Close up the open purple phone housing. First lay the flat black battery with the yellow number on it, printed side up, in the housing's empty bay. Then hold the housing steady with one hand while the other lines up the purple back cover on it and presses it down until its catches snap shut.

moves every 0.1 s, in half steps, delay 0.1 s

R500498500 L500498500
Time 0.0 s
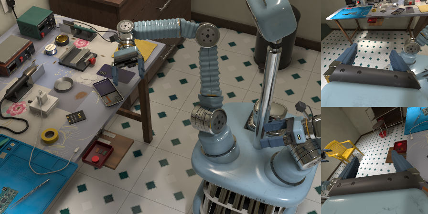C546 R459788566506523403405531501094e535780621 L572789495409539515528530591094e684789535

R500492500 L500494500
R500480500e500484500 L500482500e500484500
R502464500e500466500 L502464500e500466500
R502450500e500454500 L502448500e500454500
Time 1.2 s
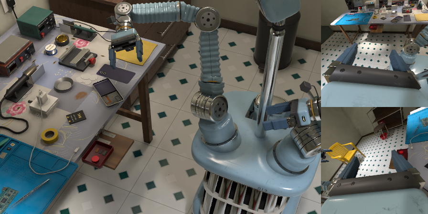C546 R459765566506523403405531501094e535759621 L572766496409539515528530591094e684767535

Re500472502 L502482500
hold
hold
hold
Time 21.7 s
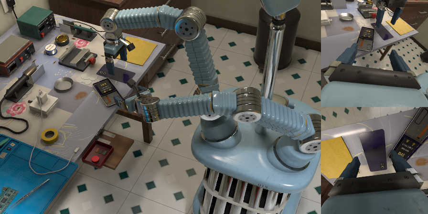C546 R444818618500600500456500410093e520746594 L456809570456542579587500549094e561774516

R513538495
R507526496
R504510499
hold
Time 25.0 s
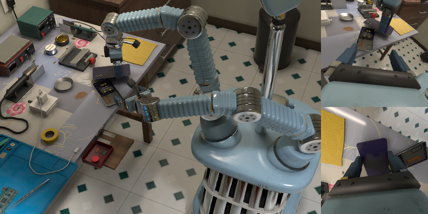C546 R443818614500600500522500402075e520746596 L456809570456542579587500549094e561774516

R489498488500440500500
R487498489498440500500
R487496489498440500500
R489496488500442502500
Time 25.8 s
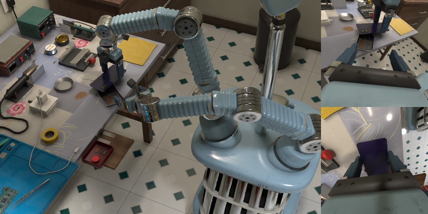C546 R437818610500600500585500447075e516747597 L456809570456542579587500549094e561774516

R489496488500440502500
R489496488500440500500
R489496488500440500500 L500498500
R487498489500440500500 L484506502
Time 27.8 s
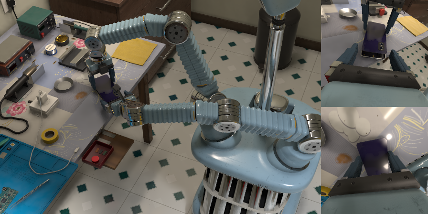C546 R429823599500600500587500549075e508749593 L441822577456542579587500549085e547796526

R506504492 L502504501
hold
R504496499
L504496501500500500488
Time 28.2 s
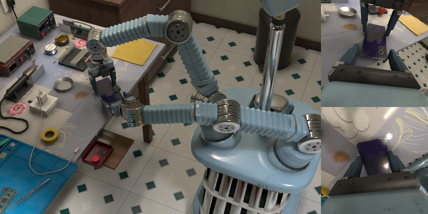C546 R429824597500600500587500549075e508749594 L441823578456542579587500549085e547797526

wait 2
L502498501
hold
L502498501500500500496
R502498500500500500514
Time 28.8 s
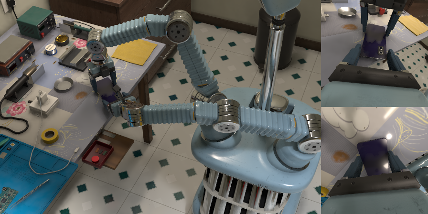C546 R430824597500600500587500549075e508749594 L441823578456542579587500549076e547797526

R502498500500500500510
hold
hold
hold
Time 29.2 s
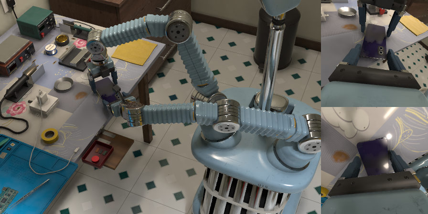C546 R430824597501600500587499549085e508749594 L441823578456542579587500549076e547797526

R502492501
R504488499
R509488487
R515492476
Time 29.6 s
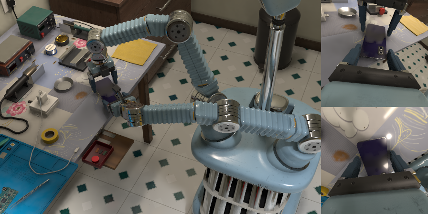C546 R430823597501600500587499549085e508749594 L441823578456542579587500549076e547797526

R513494478
hold
hold
R502496501500498500469
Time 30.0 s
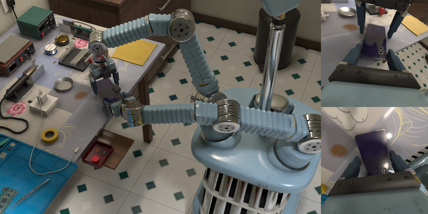C546 R431823593500600500587499549085e510748595 L441823578456542579587500549076e547797526

hold
hold
hold
hold
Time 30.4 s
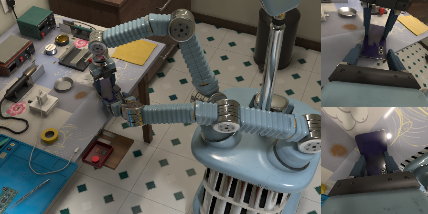C546 R432823594500600500587499550054e510748595 L441823578456542579587500549076e547797526

hold
R502500500
R502506500
R502510500
R502512501
R502514501
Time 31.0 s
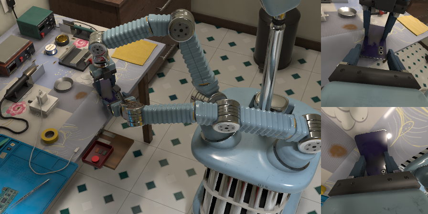C546 R432824593500600500587499550054e510748595 L441823578456542579587500549076e547797526

R502514501
R502514501500502500500
hold
hold
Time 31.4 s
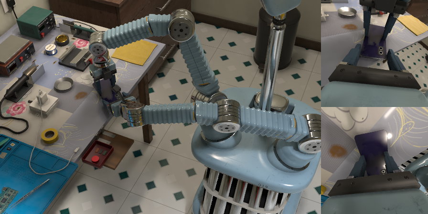C546 R432824594500600500587500550054e510748595 L441823578456542579587500549076e547797526

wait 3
R506502501
R508486500500500500508 L502496500500500500514
R509462502
R505440505500500500519
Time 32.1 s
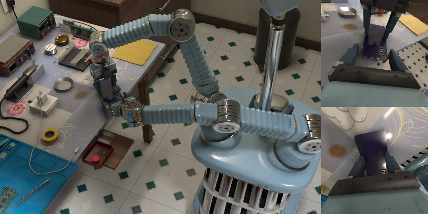C546 R432822594500600500586500550062e511748596 L440823578456542579587500549090e547797526

R500432508
R496434509500500500509 L506494499
R496444509 L513482487
R498456507 L524466470
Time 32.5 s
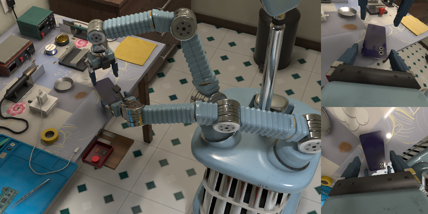C546 R431809595500600500587500550085e512748596 L441822577456542579587500549090e548795525

R499474504 L532452455
L540448451
L539452456
L533462467
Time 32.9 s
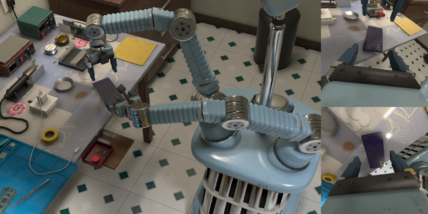C546 R431806596500600500587500550085e511748596 L448813567455542579587500549090e555783517

L521478483
hold
hold
hold
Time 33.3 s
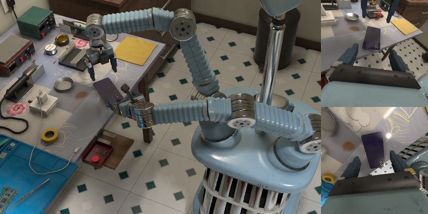C546 R431806596500600500587500550085e511748596 L450810565455542579587500549090e557781516

hold
hold
hold
hold
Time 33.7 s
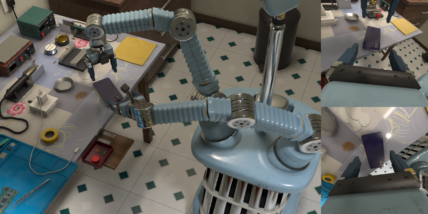C546 R431806596500600500587500550085e511748596 L450810565456542579587500549090e557781516

hold
hold
hold
hold
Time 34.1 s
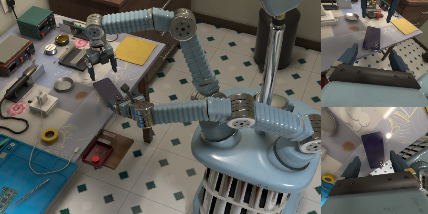C546 R431806596500600500587500550085e511748596 L450810565456542579587500549090e557781516

done
